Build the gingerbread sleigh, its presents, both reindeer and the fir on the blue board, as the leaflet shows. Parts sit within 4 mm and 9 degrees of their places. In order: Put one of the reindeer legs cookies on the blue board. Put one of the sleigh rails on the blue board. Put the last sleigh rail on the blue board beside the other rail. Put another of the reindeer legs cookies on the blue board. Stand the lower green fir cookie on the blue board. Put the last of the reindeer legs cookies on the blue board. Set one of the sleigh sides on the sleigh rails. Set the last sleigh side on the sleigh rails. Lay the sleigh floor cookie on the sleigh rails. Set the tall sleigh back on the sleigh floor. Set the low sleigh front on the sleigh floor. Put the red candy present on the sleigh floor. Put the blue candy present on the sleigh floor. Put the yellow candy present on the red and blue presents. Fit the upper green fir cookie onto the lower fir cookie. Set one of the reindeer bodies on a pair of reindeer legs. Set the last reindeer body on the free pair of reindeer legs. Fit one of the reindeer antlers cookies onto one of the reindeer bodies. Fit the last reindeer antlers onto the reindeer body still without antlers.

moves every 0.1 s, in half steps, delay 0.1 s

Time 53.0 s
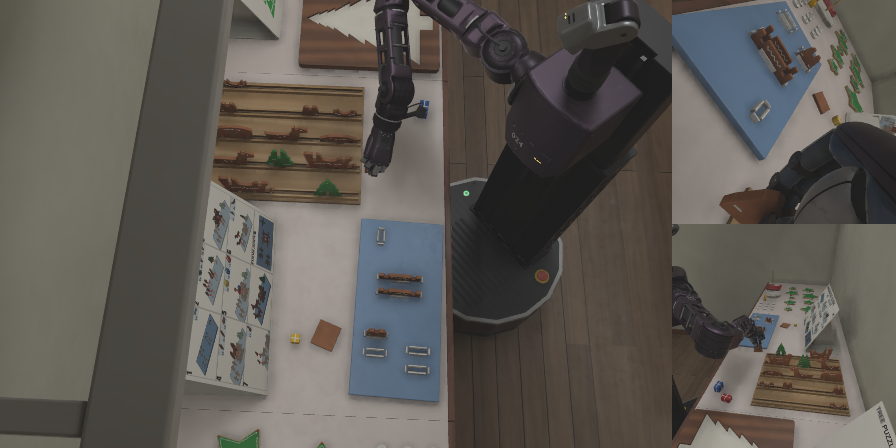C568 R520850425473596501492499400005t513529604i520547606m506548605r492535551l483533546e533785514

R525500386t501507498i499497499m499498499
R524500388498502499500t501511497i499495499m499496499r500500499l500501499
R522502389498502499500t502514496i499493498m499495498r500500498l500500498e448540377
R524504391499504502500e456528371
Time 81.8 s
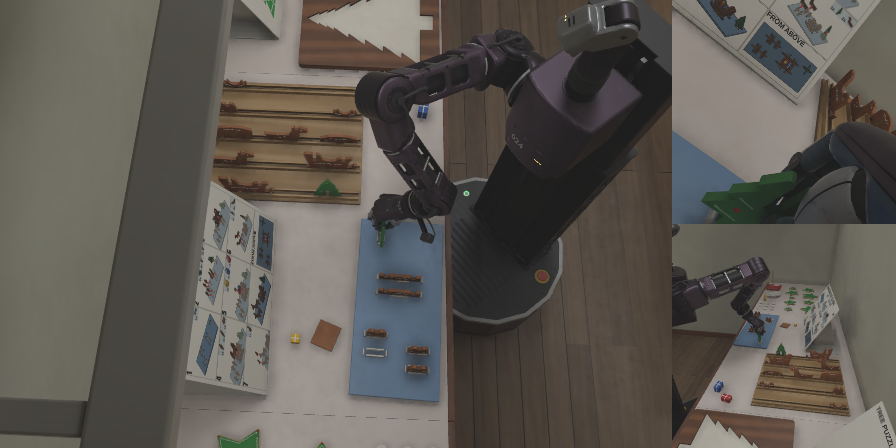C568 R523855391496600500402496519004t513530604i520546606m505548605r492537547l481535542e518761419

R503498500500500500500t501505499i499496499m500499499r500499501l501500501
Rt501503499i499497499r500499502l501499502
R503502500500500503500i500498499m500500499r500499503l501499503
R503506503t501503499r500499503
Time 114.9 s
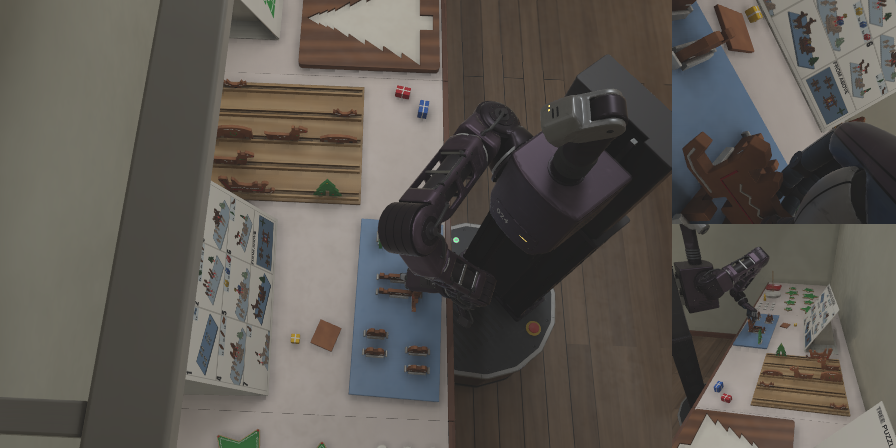C568 R540854358500592540400496508004t512530604i519547606m505547605r492536548l482535543e526761353

R502520501
R501518498
R503518500
hold
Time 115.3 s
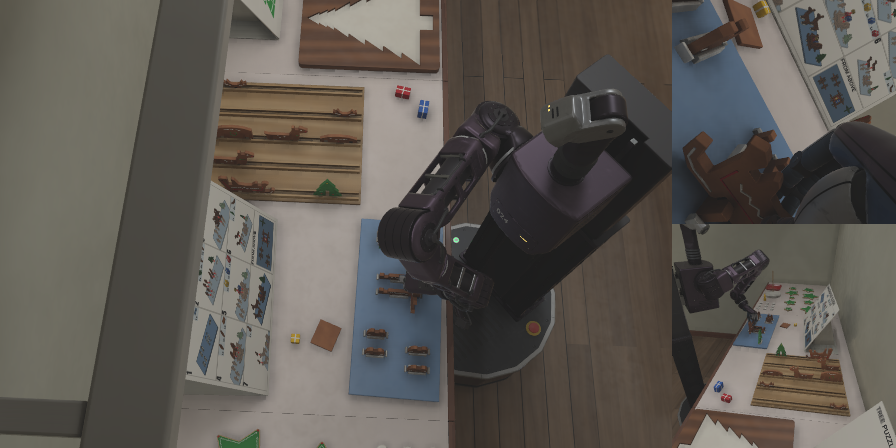C568 R540859358500592540400496508004t512530604i519547606m505547605r492536548l482535543e526765352

R500504500
hold
hold
Rt501506498i500497499m500497499
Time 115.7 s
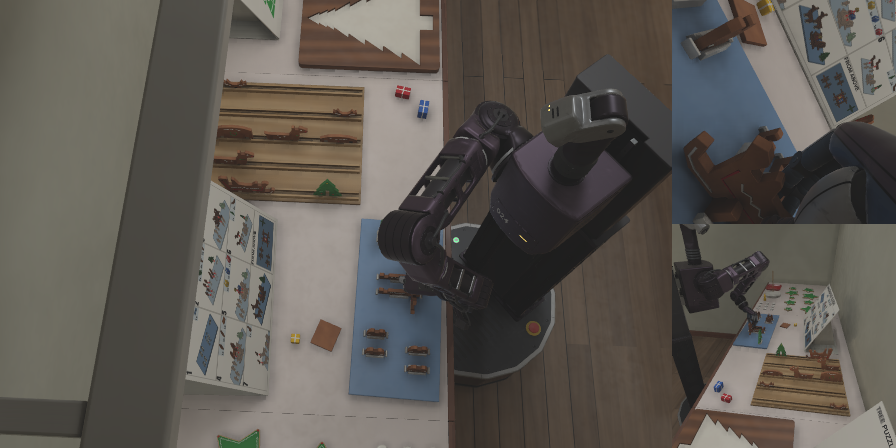C568 R540860359499592540400496508004t512530604i519547605m505547604r492536548l482535543e526766352

Rt500502500i500499500m500499500
Rt500499500i500501500m500501500
Rt500497500i500503500m500503500
Rt500495500i500505500m500505500
Rt501494500i500508500m500507500r500498502l500499503
Rt501496500i500506500m500505500r500498503
Rr500497504l500499502
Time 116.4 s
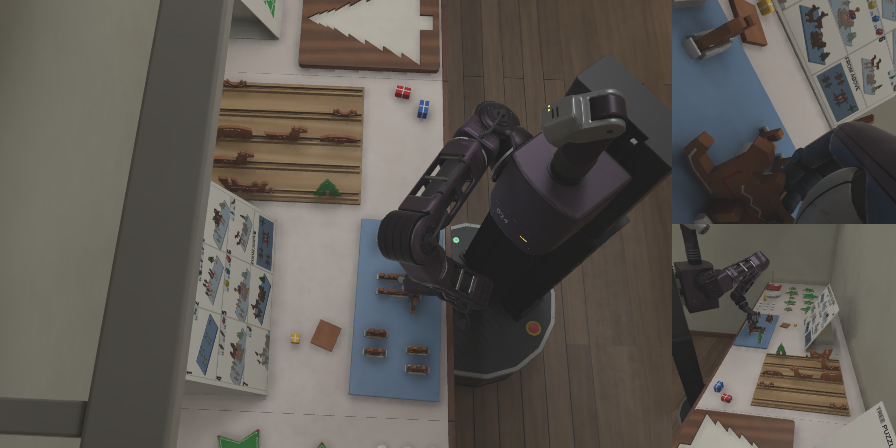C568 R540860359500592540400496508014t512525604i520552606m505552605r492536548l482535544e526766352

R503496500r500499505l501498503
R503478500r500500504l501499503
R503454500
R497442500e501444520
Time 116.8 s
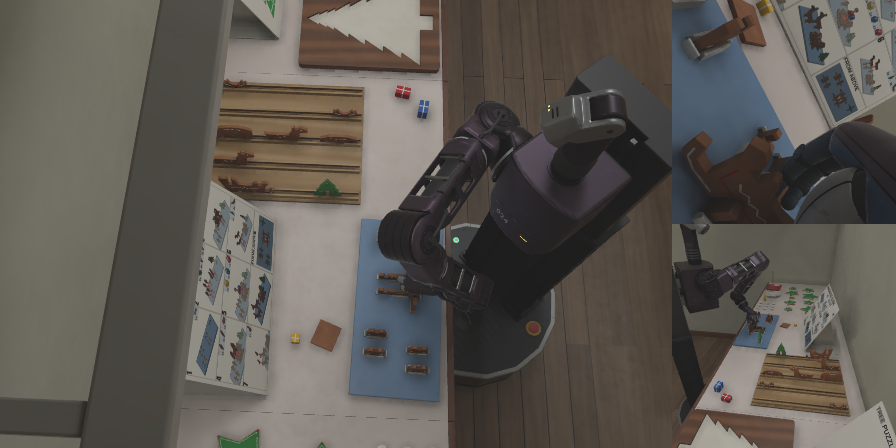C568 R540859358500592540400496508019t512524604i520555606m505555605r492533554l482532548e526765352

R489444501500496500500r500500501l500500501e500442524
R459454501500486500500l500500501e481448540
R424460502500474500500e462454559
R403468508501466498500e461452569
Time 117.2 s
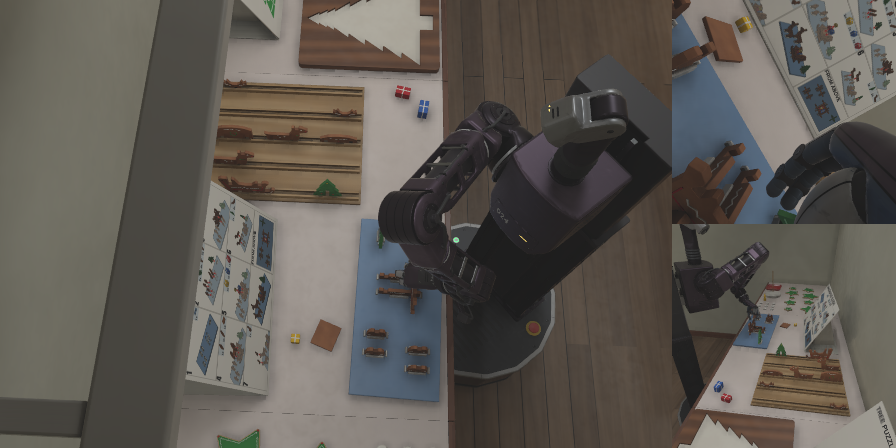C568 R536847358498592539400496504019t512523604i520555606m505555605r492534555l482533549e525754358

R400472511503462500500e465452573
R399472515502460501500e465456583
R399472518500460500500e448472606
R400474524500460500500e427500638
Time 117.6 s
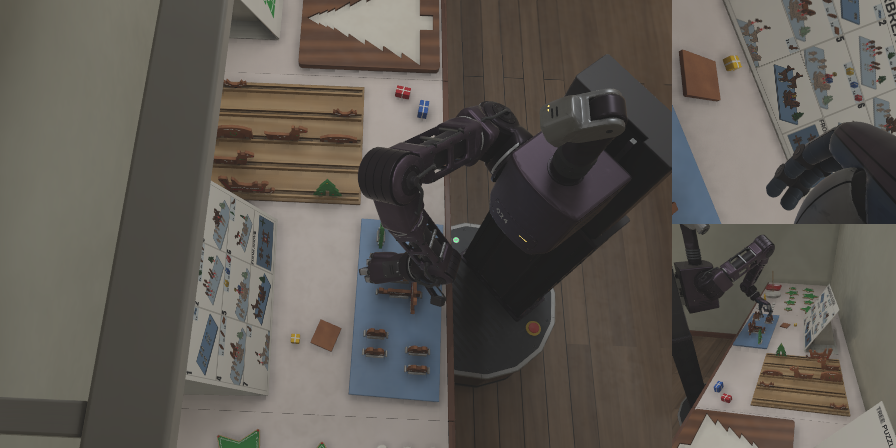C568 R516841361489592539402497478019t512523604i520555606m505555605r492534555l482533550e517744373

R400478530502460501500e420528664
R405480536500460503500e437542676
R412480540500460503500e459546684
R417482544502460501500e482556678
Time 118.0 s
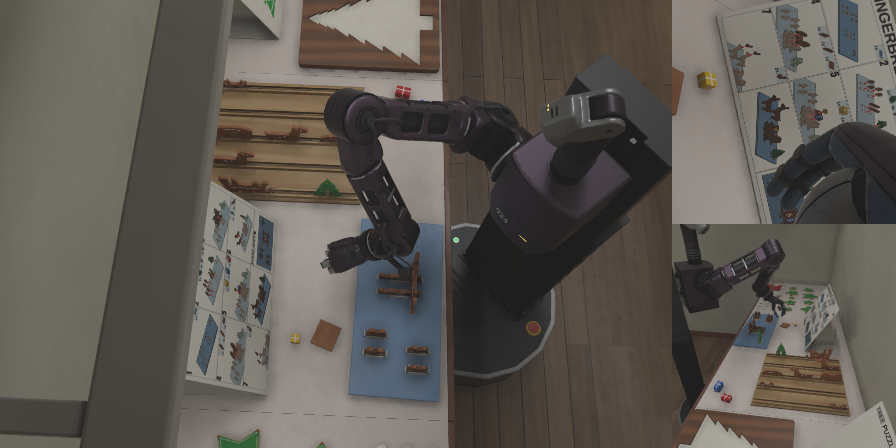C568 R494837366479591534412498452019t512523604i520555606m505555605r492534555l482533550e503747405

R417486547502460501500e503562670
R416490554500460500500e522566660
R421492561500460500500e537572649
R424494566502460501500e546582633
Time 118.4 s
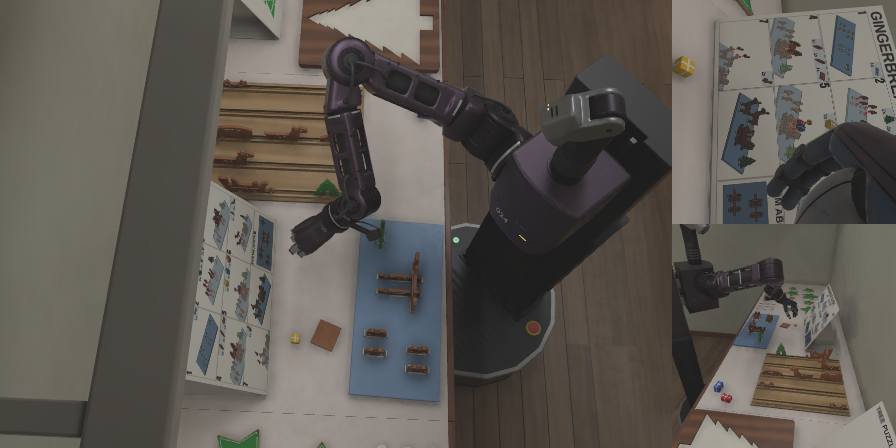C568 R477834376470591528429498429019t512523604i520555606m505555605r492534555l482533550e502759439

R428494570502460501500e552580611
R431498576502458501500e551576587
R432502578502458501500e546566566
R436510582502460501500e536550547
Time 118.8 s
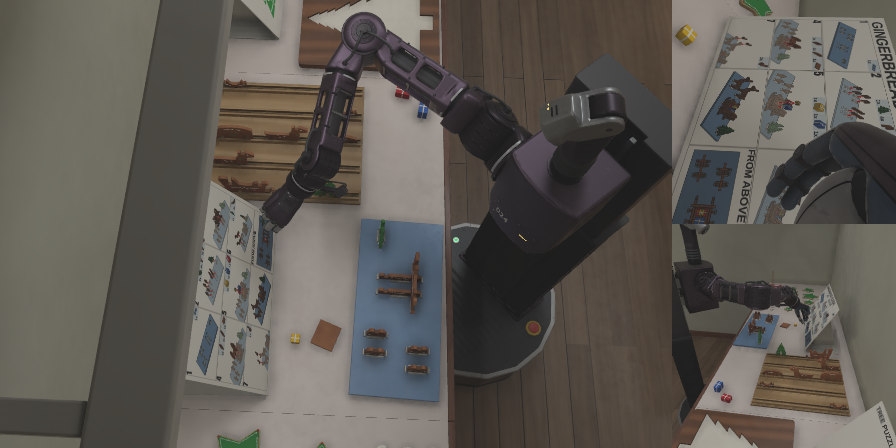C568 R461833390464591518452499412019t512523604i520555606m505555605r492534555l482533550e512775462

R441514586502460501500e529534531
R447524589502460501500e517520517
R451536590502462501500e503510503
R460554579502468501500
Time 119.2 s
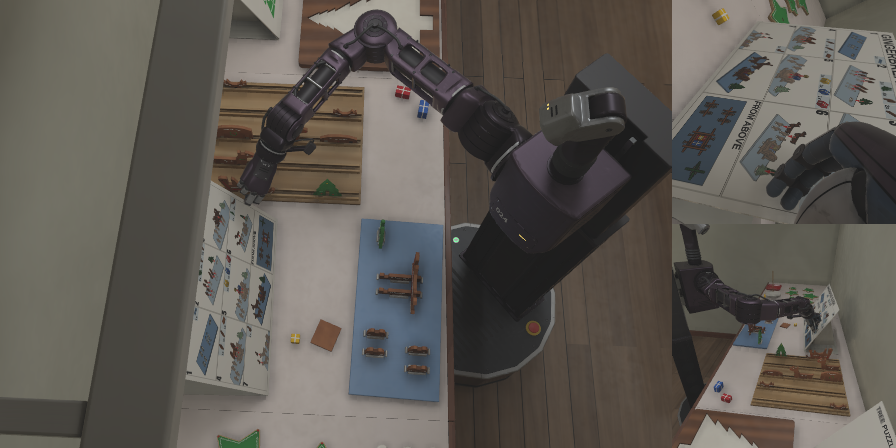C568 R448836408460591508479499402019t512523604i520555606m505555605r492534555l482533550e518782469

R472568563502474501500
R486572538502484501500
R494562516
R500538503
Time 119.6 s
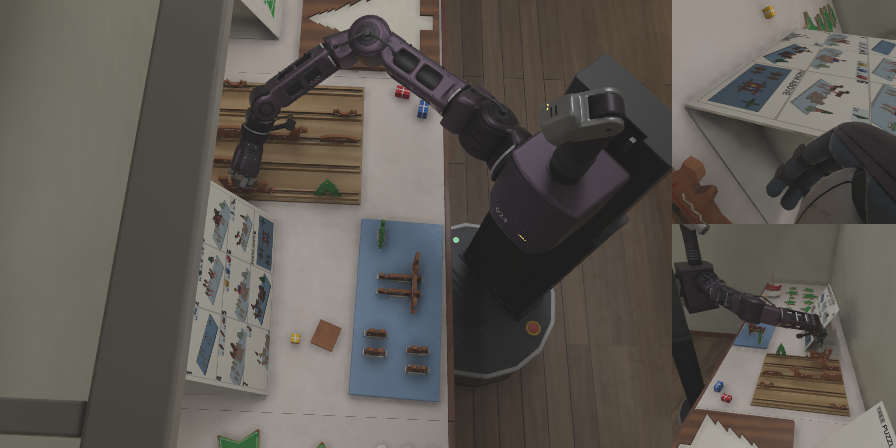C568 R442849422459591501496500400019t512523604i520555606m505555605r492534555l482533550e515783466

hold
hold
hold
hold
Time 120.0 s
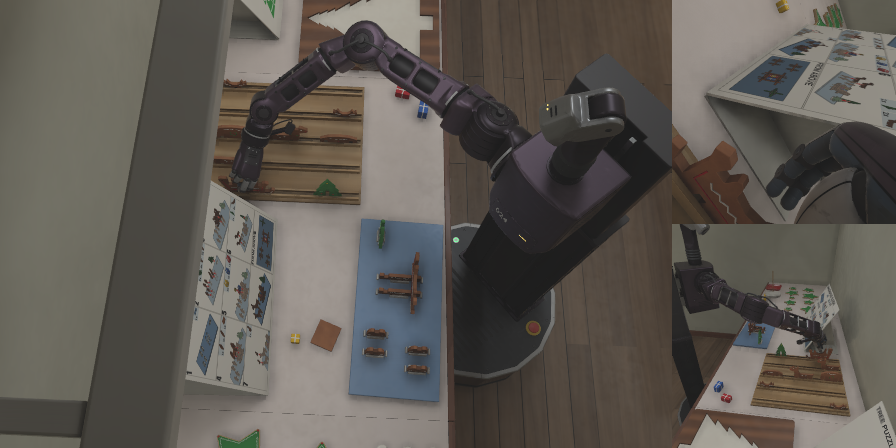C568 R441854422459591501497500400019t512523604i520555606m505555605r492534555l482533550e513784464

hold
R503498497
R504496495
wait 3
R503516500
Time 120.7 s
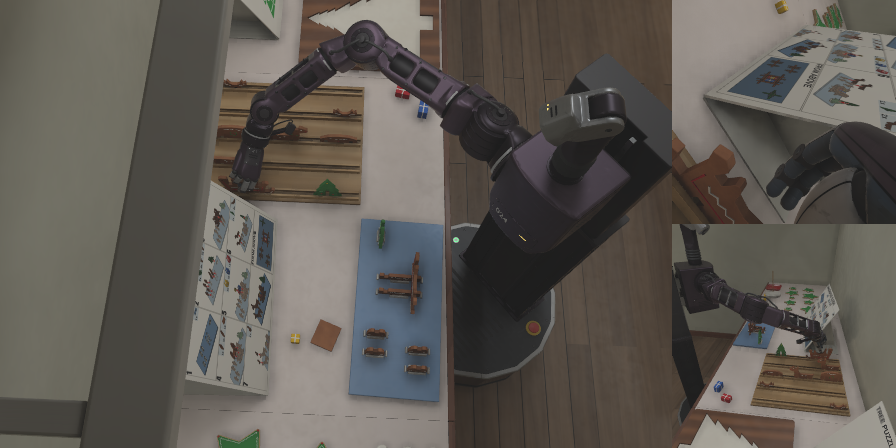C568 R441854422459591501497500400019t512523604i520555606m505555605r492534555l482533550e514784465

R503534500500498500500
R503538500
R503530500
R503516500
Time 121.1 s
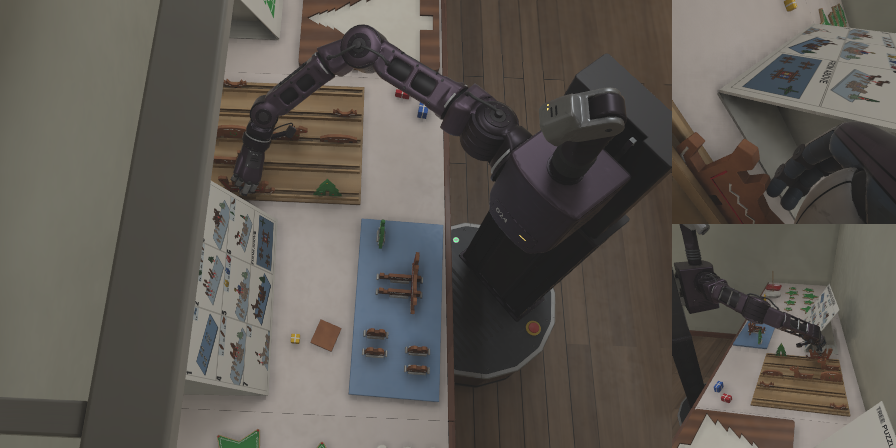C568 R442859422459591501498500400019t512523604i520555606m505555605r492534555l482533550e512785463

hold
hold
Rt500504501i500494500m500496501
hold
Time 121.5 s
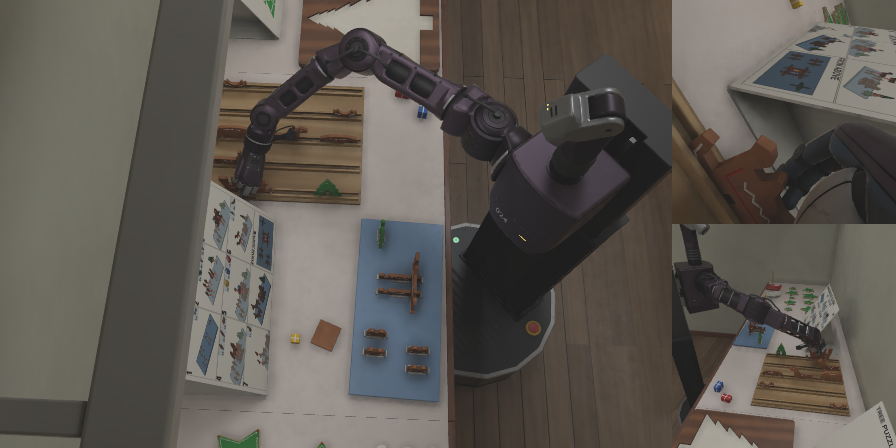C568 R442862422459591501498500400019t512523604i520555606m505555605r492534555l482533550e511786462

Rt500505500i500494500m500496500
Rt500503499i500498499m500499499
Rt501507498i500496499m500496499
Rt500503500i500498500m500497500
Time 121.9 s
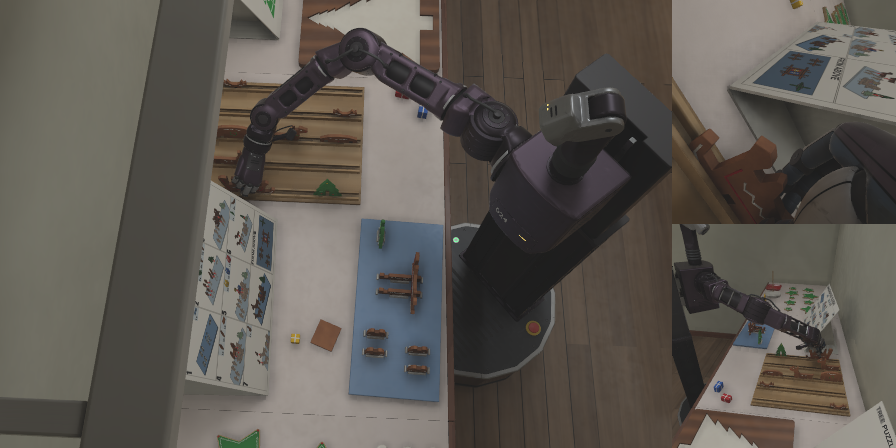C568 R442862422459591501498500400009t513529604i520549605m505551605r492534555l482533550e511786462

Rt500506498i500497499m500498499
Rt501511496i499494498m500496498r500500498l500500498
R503496500t502516494i498492497m500495497l501500498
R503484500m500494497r500500497e508504507
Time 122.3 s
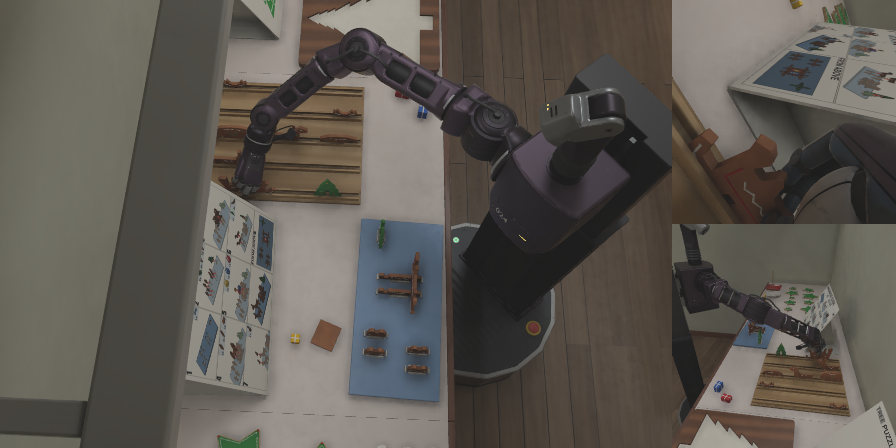C568 R442862422459591501498500400004t513532604i520548605m505549604r492534554l482533549e511786462

R503470497i498491496l501501498e512500513
R503456497i499490496m500493497r500500498e514498515
R501448498r500500498l500500498e515496516
R503464500t501514494r500500498l500500498
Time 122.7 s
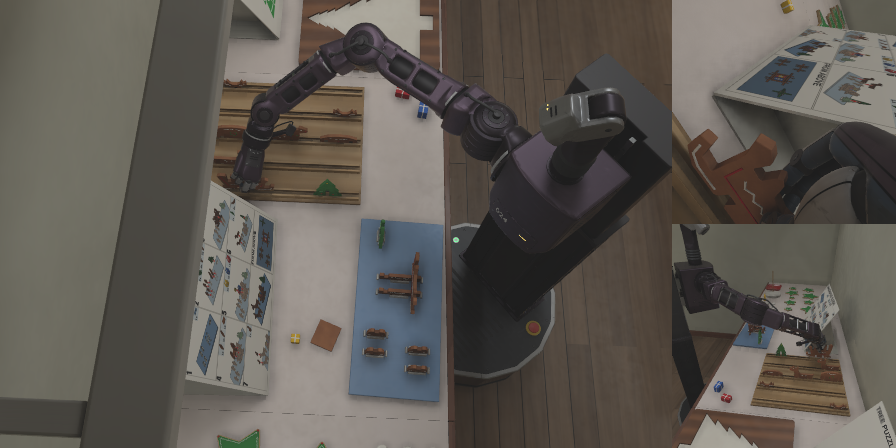C568 R442855422459591501498500400003t513532604i520548605m505548604r492534552l483534547e513785465

R501484498
Rr500500498l500500498
hold
R503494497
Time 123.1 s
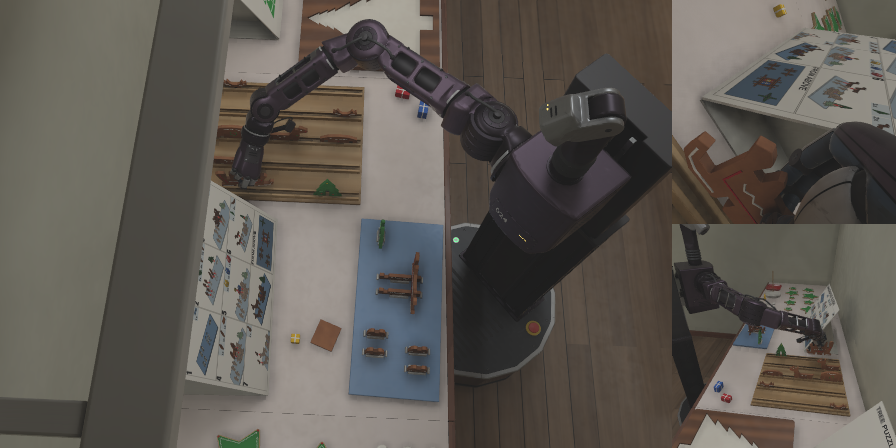C568 R442852422459591501498500400003t513532604i520547605m506548604r492533550l482533544e515785466

R505468494500502500500t502515494r500501499l500501499
R509438487500506500500
R518416470500512500500
R528410453500520500500
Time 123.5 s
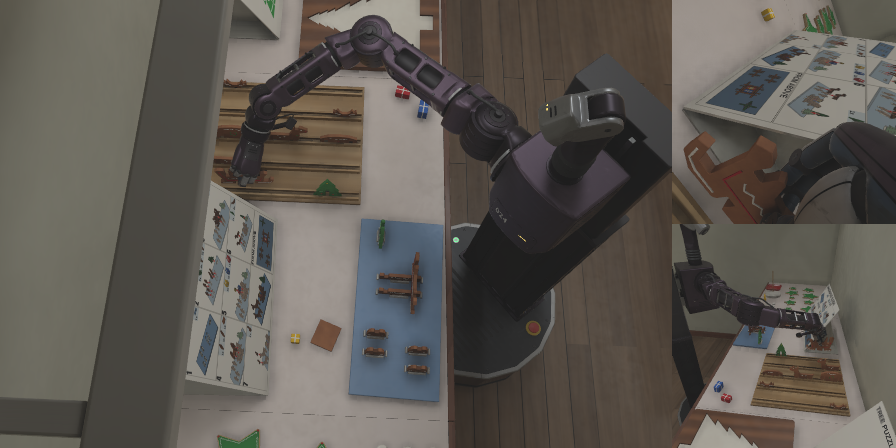C568 R443844420459591502495500400003t513532604i520547605m506548604r492534548l482534543e517784468

R540418436500530500500t503515494r499501499l500501499
R546432429499536502500
R549448426499538502500
R549460429499540502500
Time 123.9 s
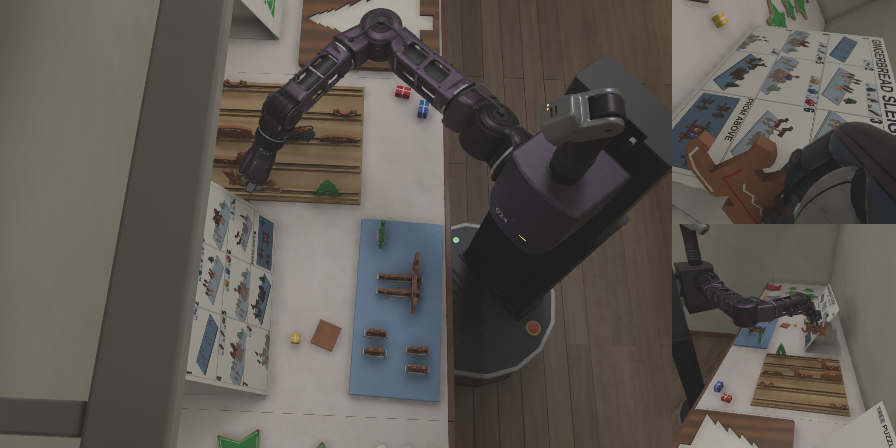C568 R451828408460591510474499403003t513532604i520547605m506548604r491535548l482535543e520784471

R553472427499540502500
R557478428499540502500
R560486431499540502500
R563492433499540502500
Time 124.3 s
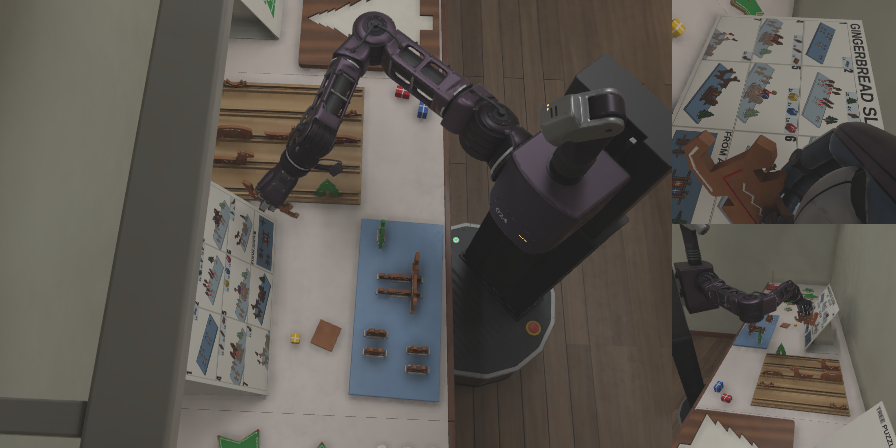C568 R462823394463590521449498414003t513532604i520547605m506548604r491535547l482535542e516781467

R565498437497540500500e452472434
R568500440497540500500e451456425
R562502448497534500500e459428416
R554504459500530500500e473400413
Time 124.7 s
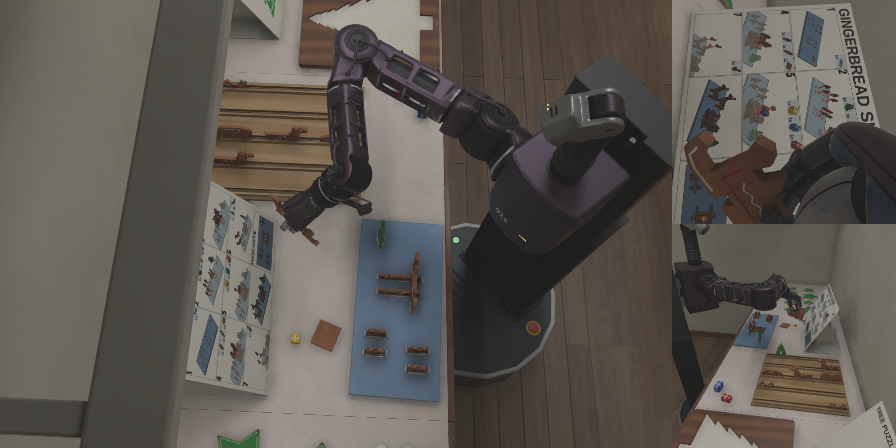C568 R475823381469591529427496432003t513532604i520547605m506548604r491535547l482535542e506775455

R550506467500528500500e486384400
R558510463500532500500e497378370
R568512459500538500500e509388341
R575518457500542500500e524412327
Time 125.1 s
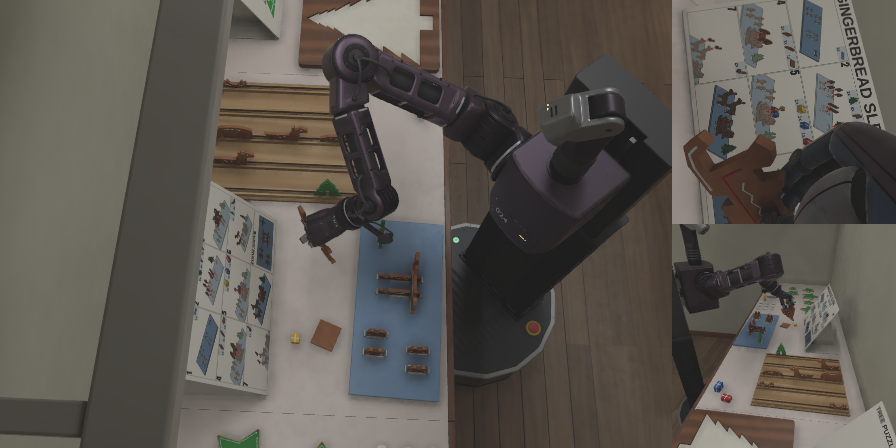C568 R486824374475591534414496449003t513532604i520547605m506548604r491535547l482535542e502753433

R578522456499540502500e535440332
R581528459499540502500e542468340
R584534462499540502500e553482345
R587542464498540499500e564498351
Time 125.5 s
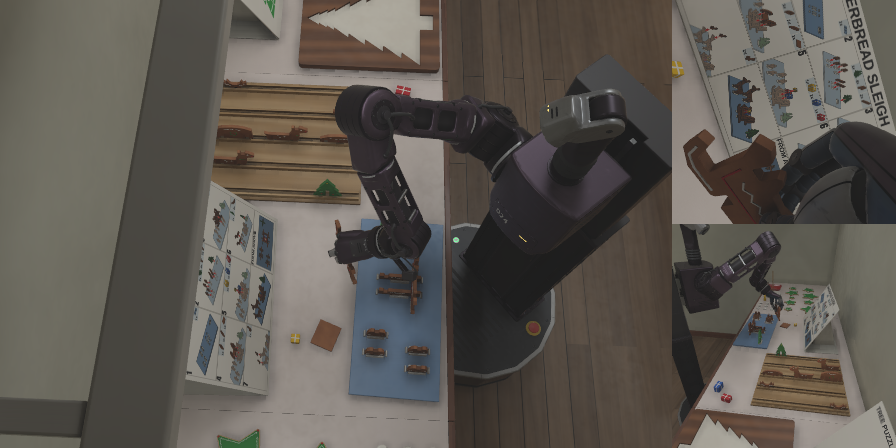C568 R502830366485590540403494475003t513532604i520547605m506548604r491535547l482535542e509740398

R590552470498538499500e565516365
R585564476499536502500e540550387
R574576482499532502500e507584416
R549574490498522499500e491588447
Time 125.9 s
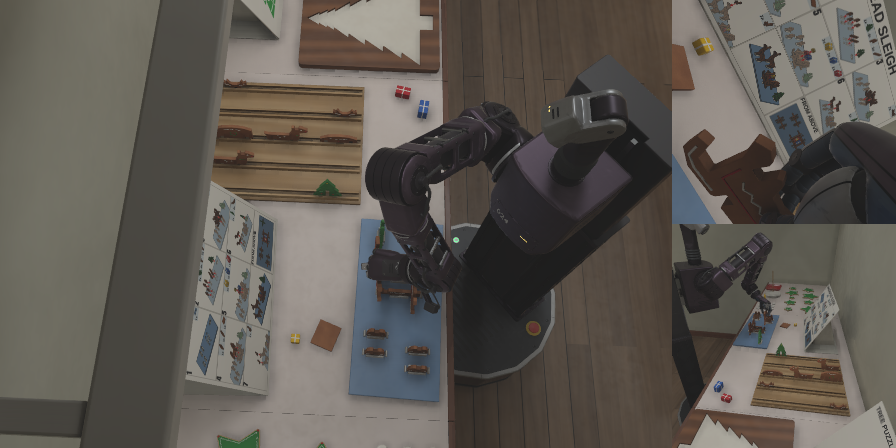C568 R520841361494591542400493502003t513532604i520547605m506548604r491535547l482535542e520743370

R525564495498512499500e492572467
R511538499
hold
R503500500
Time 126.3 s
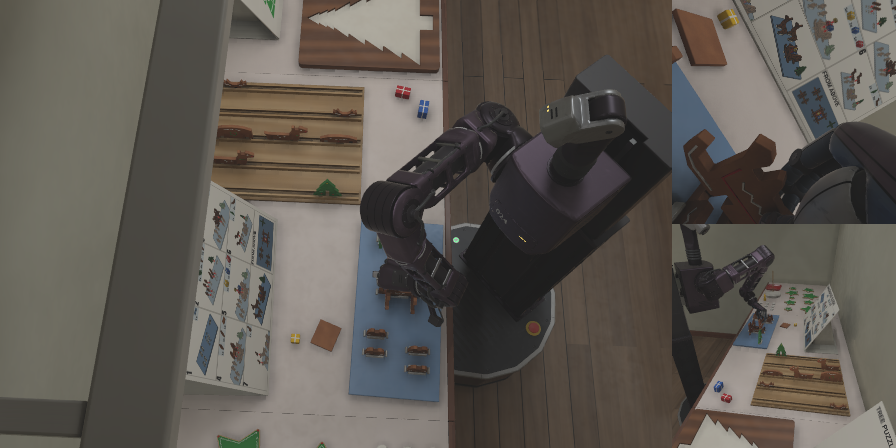C568 R525853360498591542401494510003t513532604i520547605m506548604r491535547l482535542e519758362

hold
hold
Rt503514495r500501499
R502500501
hold
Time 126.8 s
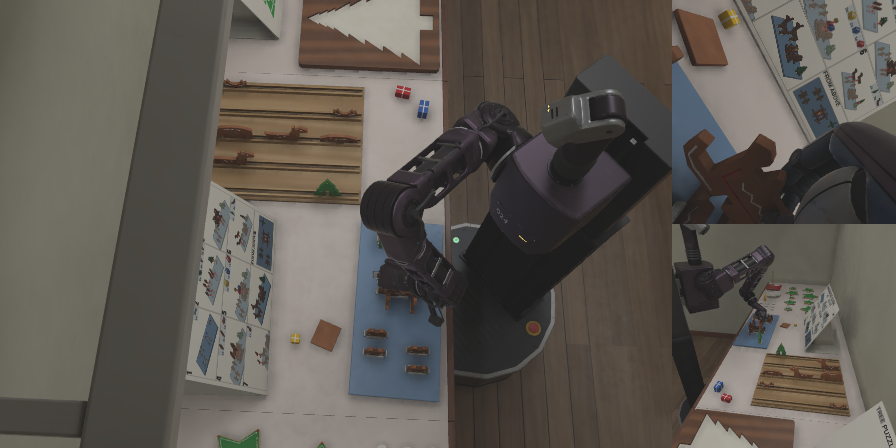C568 R525852360498591541401494510003t513532604i520547605m506548604r491535547l482535542e519758362

R502500501
Ri498492497m499495498
Rt503513495
hold
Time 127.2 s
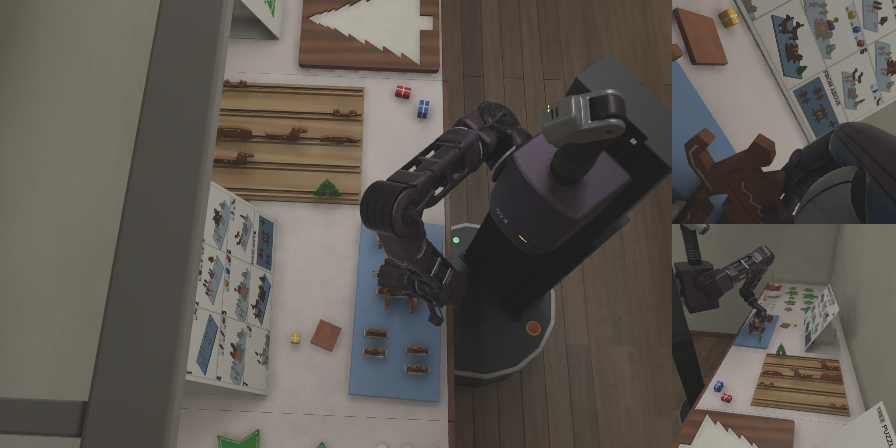C568 R525853360498591541401494510003t514532604i520547605m506548604r491536547l482535542e519758362

R500500500501500498500t503512495
R499500502501498498500t502512496m500496498
R497504503500496497500e489506509
R499508502e489512506
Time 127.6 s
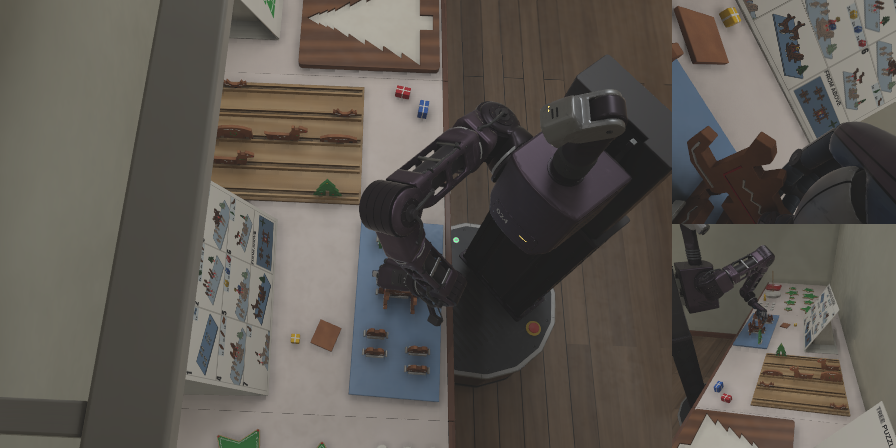C568 R525853360499591542401495509003t514532604i520548605m505548604r491536547l482535542e518758362

R500514500
R501516498
R503518500i498493497
R502518501t502511496
